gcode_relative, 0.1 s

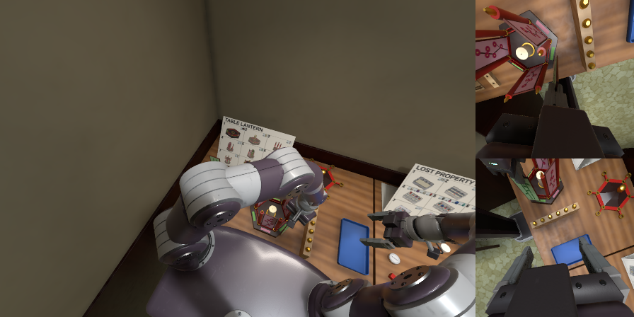R 359 -322 1132, 9 40 -91, 98 -21 0, 92. L 328 -84 1027, -9 5 -99, -49 -87 0, 3. Base. Camera 10 26 1813, 53 23 -81, 39 -92 0

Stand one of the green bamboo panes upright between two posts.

T2 G91 G1 X5.9 Y2.1 Z-4.0 A-0.1 B-0.2 C0.0 S0.3
